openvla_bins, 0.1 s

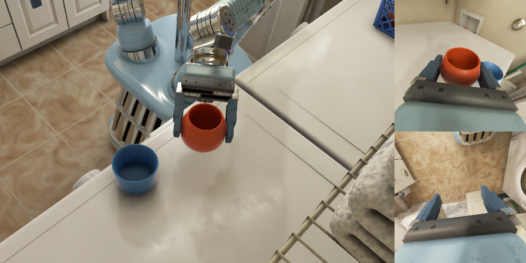R -495 -397 1166, -9 59 80, 71 60 -37, 94. L 11 0 707, -9 92 -38, -99 -11 -3, 81. Camera 1645, 9 -59 -80

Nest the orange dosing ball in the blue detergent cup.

128 128 128 128 128 128 255 126 128 128 128 130 129 207
